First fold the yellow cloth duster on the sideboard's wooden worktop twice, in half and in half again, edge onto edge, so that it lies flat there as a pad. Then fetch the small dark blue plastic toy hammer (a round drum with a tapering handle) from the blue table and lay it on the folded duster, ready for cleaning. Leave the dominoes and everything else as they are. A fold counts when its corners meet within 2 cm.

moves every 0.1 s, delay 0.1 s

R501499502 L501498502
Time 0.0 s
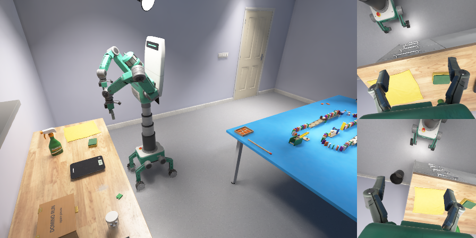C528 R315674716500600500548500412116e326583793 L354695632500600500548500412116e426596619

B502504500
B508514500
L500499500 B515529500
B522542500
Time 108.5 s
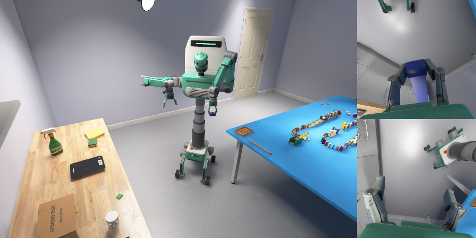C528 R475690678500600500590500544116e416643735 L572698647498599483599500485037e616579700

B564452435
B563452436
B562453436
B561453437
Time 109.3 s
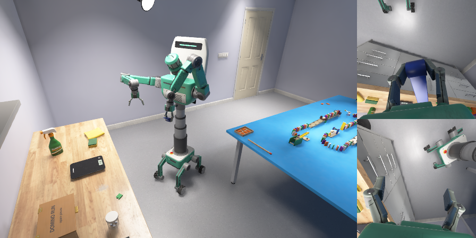C528 R394690685501600500600499509116e359643759 L474698622492599485587500451037e534579655

B553460446
B551462447
B548464450
B546466453
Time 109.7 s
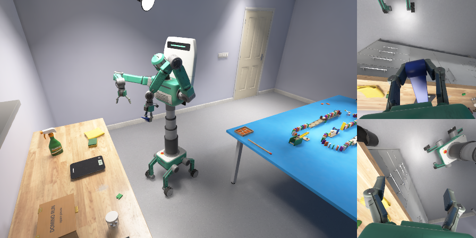C528 R361690697501600500600499494116e338643775 L431698622490599486579499438037e494579646

B544468456
B541470459
B538472462
B535475465
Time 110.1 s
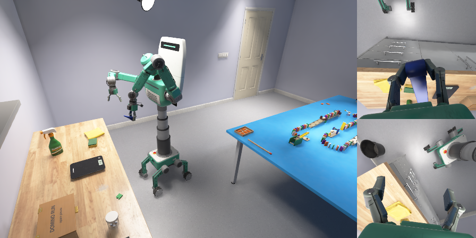C528 R336690710501600500598499482116e322643791 L396698627488599487571499429037e461579643

B531478468
B528480472
B525482476
B521485479
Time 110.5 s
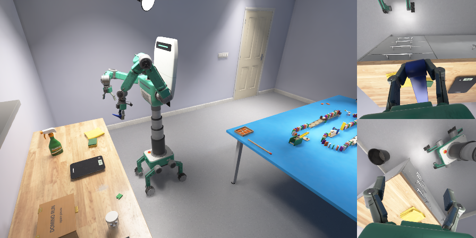C528 R320690721501600500596499473116e312643803 L372698633487598488564499423037e437579643

B517488482
B514491486
B510493490
B506496494
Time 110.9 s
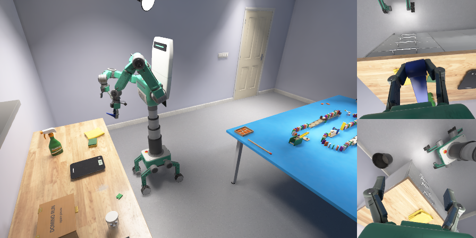C528 R311690727501600500595499468116e307643811 L360698637487598489560499420037e424579644

hold
hold
hold
hold
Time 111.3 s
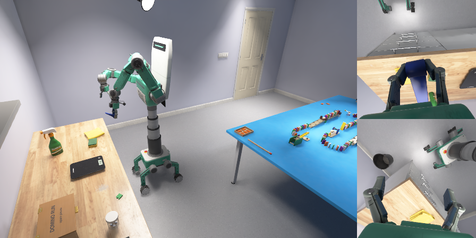C528 R310690728501600500595499468116e306643812 L358698638486598489560500420037e421579644

hold
hold
hold
hold
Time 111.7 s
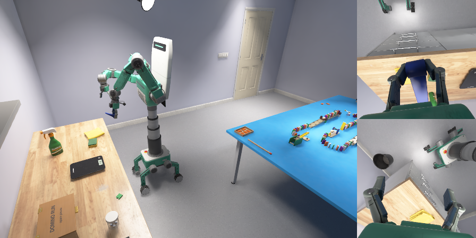C528 R310690728501600500595499468116e306643812 L358698638486598489560500420037e421579644

hold
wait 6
Le500504486
Le502506472
Le503509463
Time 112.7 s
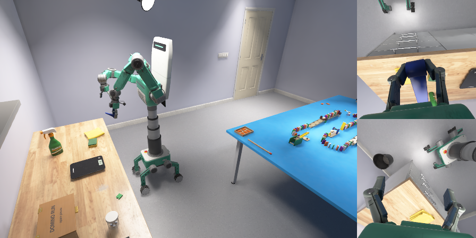C528 R310690728501600500595499468116e306643812 L358698638486598489560499420037e421579643

Le502512461
Le502515459
Le502518458
Le502522457
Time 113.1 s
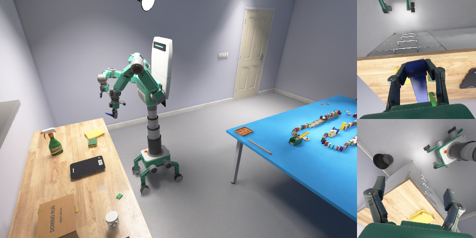C528 R310690728501600500595499468116e306643812 L358698638486598489560500420037e423583628

Le502527456
L497501498499500501500e497525466
L487504496497500504500e489514487
L477508494495500507500e480504508
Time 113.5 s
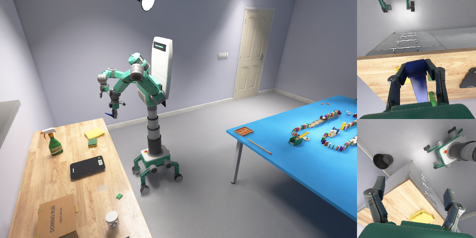C528 R310690728500600500595499468116e306643812 L357698637485598488560499420037e425592612

L468511493493499510500e473501520
L460513491491499512500e467502527
L454515488489499514500e461505533
L450516487489499515500e458509535
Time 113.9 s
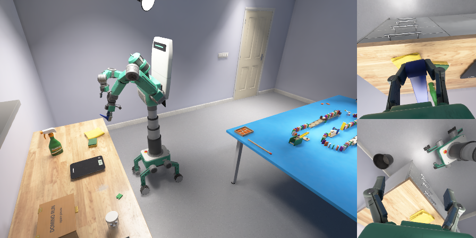C528 R310690728500600500595500468116e306643812 L342703633473594478561499421037e415593618

L449517487489499516500e458515533
L452517487488499516500e459522526
L457517487487499516500
L462519488489500515500
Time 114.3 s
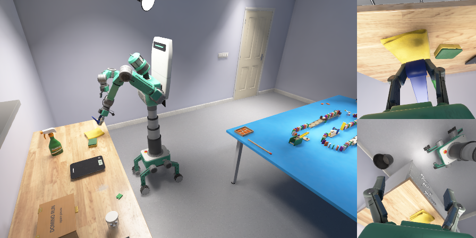C528 R310690728501600500595499468116e306643812 L322711628455581463563499422037e399599630

L470526490493500511500
L479530491496500507500e475540489
L487530492497500505500e480537488
L494525494497500504500e485530492
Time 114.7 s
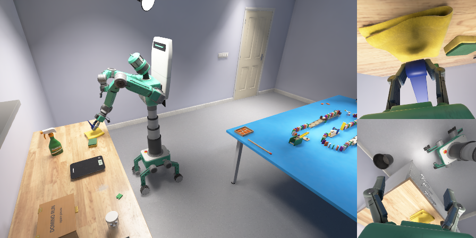C528 R310690728501600500595499468116e306643812 L310722624445571455563500422037e387612631

L498518496
L500510498499500501500
hold
L501500500
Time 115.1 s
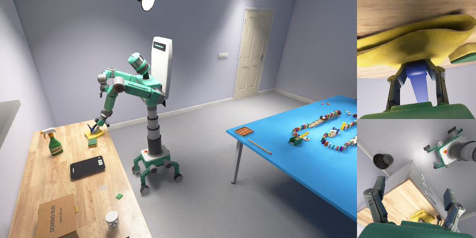C528 R310690728501600500595499468116e306643812 L308729623443568454563500422037e382621628

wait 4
L502499498
hold
hold
hold
